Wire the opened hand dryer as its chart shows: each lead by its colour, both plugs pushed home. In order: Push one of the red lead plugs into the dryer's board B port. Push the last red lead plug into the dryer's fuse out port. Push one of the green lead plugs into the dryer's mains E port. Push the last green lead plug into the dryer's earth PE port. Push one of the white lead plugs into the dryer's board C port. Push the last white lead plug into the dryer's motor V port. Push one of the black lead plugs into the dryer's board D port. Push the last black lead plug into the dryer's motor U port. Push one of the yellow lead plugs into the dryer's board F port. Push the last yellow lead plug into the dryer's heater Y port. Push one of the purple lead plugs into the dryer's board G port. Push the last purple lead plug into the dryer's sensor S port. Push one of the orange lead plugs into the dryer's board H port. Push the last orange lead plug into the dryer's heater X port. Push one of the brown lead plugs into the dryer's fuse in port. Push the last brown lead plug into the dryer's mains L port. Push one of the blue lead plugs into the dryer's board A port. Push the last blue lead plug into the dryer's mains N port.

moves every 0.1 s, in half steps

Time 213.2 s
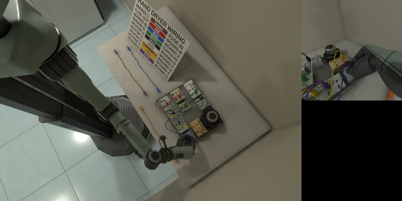C573 R527779277530572562593493464000t525545648i521569650m508554575r486552568e423746313

R496498500
R496502500
R497506502
R497510502
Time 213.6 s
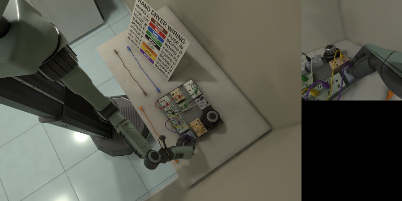C573 R527779277530572562593492464000t525545648i521569650m508554575r486552568e423746313

R497512502
R498516504
R498520504
R497522502
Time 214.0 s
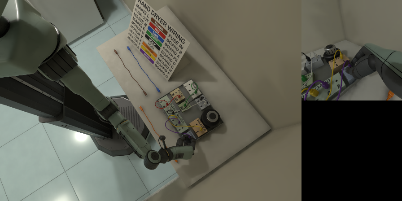C573 R527780277531572562593491464000t526545648i522569650m508554575r486552568e423745313

R497526502
R498528504t497531487
R502502499500500500500
hold
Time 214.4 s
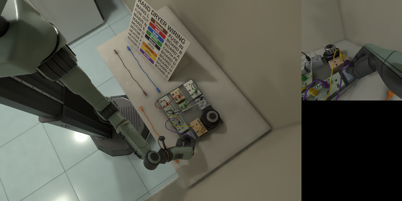C573 R527780277531572562593491464000t527545648i521569650m508554575r486552568e423746313

hold
R502504499
hold
hold
